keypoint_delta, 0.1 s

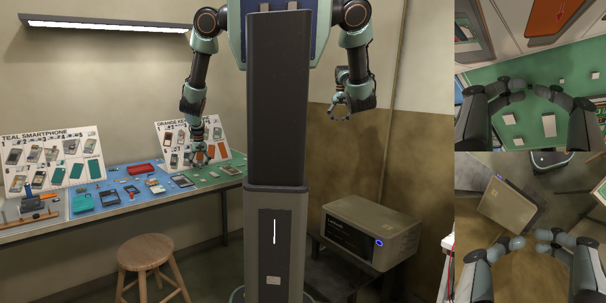R 564 245 1375, 0 100 0, -93 0 36, 13, tips 0 -15 130, 12 14 130, -12 15 131. L -165 490 1436, 0 100 -1, 96 0 28, 11, tips 0 14 130, 12 -14 131, -12 -14 131. Base. Camera 511, -1 27 96, 100 3 0

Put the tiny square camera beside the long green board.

R500500500504500498496500502t500500500i500500500m500500500 L500501500504500501496500499t500500500i500500500m500500500 B500500500
